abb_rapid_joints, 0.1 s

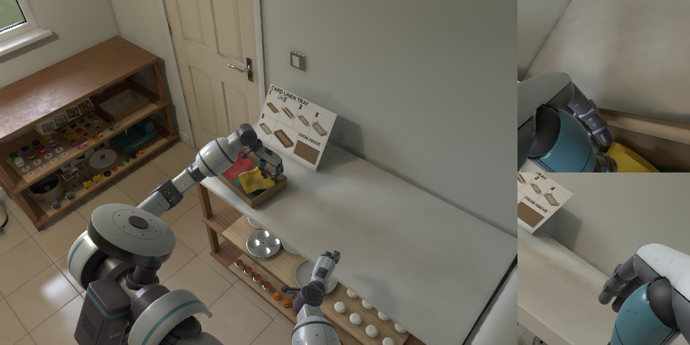R joints 89 83 -69 133 9 -36 76, 689 -300 877, 53 13 -84, 81 20 55, 61, tips 22 17 153, 30 99 155, 6 99 155. L joints 94 30 -34 75 65 -88 -25, 904 223 866, -7 7 -100, -64 77 10, 15, tips 21 -40 153, 29 -76 155, 6 -76 154. Torso joints 307. Base. Camera -57 -802 2293, 47 53 -71, 71 -70 -6
T_ROB_R: MoveAbsJ [89.1,83.4,-69.4,132.7,9.5,-36.1,76.4], vmax, fine, tool0;
T_ROB_R: g_MoveTo 61.2;
T_ROB_R: Set_thumb [21.6,17.2,153.2];
T_ROB_R: Set_index [30.1,98.7,155.0];
T_ROB_R: Set_middle [5.7,99.0,154.7];
T_ROB_L: MoveAbsJ [94.4,30.2,-33.7,75.1,64.8,-88.3,-25.1], vmax, fine, tool0;
T_ROB_L: g_MoveTo 15.0;
T_ROB_L: Set_thumb [21.2,-40.5,153.1];
T_ROB_L: Set_index [29.4,-75.7,154.5];
T_ROB_L: Set_middle [5.5,-76.0,154.4];
Set_torso [306.7];
Set_base [0.0,0.0,0.0];

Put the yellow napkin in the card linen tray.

T_ROB_R: Set_thumb [20.9,17.6,153.2];
T_ROB_R: Set_index [30.1,98.9,155.0];
T_ROB_R: Set_middle [5.7,99.2,154.7];
T_ROB_L: MoveAbsJ [95.6,29.9,-33.4,74.8,65.3,-88.9,-24.8], vmax, fine, tool0;
T_ROB_L: g_MoveTo 19.6;
T_ROB_L: Set_thumb [21.2,-36.9,153.0];
T_ROB_L: Set_index [29.4,-78.3,154.7];
T_ROB_L: Set_middle [5.5,-78.0,154.5];
Set_base [0.0,-0.1,0.0];
